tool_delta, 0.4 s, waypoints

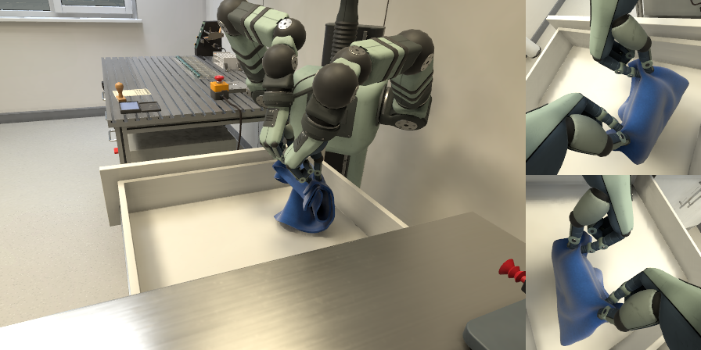R 71 321 711, 45 88 19, -57 44 -69, 0, tips 13 31 104, 14 47 105, 6 38 53, -8 36 47. L 110 321 624, 44 88 19, 90 -43 -10, 0, tips 13 -30 105, 14 -46 105, 6 -38 53, -8 -36 47. Camera 1221, 2 45 89, 100 -4 0

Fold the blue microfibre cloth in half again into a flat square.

R500496500502501500500t506537477i508467477m500500500r500499501 L501503501498500500500t505462477i508534476m500500500r500500500
